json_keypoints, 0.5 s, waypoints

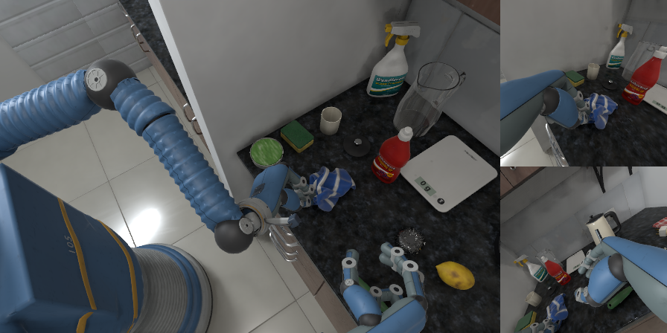R 727 -428 159, 44 76 -47, 86 -50 0, 46, tips 26 39 198, 41 110 200, 11 111 200, -19 65 106. L 738 -197 33, 56 -26 -79, -42 -91 0, 0, tips 24 -65 198, 42 -80 200, 10 -80 197, -18 -69 90. Camera 488 -458 865, 17 46 -87, 85 -52 -10
{"right": {"points": [674.5, -519.4, 216.1, 699.1, -411.4, 159.4, 755.8, -444.3, 159.3], "thumb": [26.2, 39.1, 197.8], "index": [41.4, 110.3, 200.0], "middle": [10.9, 110.8, 199.5], "ring": [-18.6, 64.5, 106.4]}, "left": {"points": [670.9, -165.8, 127.7, 733.5, -206.2, 33.1, 742.0, -188.1, 33.1], "thumb": [24.2, -64.6, 198.3], "index": [42.4, -79.9, 200.0], "middle": [10.2, -79.9, 197.3], "ring": [-18.5, -69.2, 89.8]}}

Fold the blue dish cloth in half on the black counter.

{"right": {"points": [674.4, -519.3, 216.1, 698.8, -411.2, 159.6, 755.8, -444.2, 159.4], "thumb": [26.1, 38.9, 197.8], "ring": [-18.7, 65.2, 106.2]}, "left": {"points": [645.2, -162.0, 131.3, 707.9, -202.4, 36.8, 716.4, -184.3, 36.8], "thumb": [28.1, -82.4, 192.8], "index": [40.0, -72.8, 197.5], "middle": [10.1, -77.1, 196.3], "ring": [-18.5, -69.3, 89.7]}}
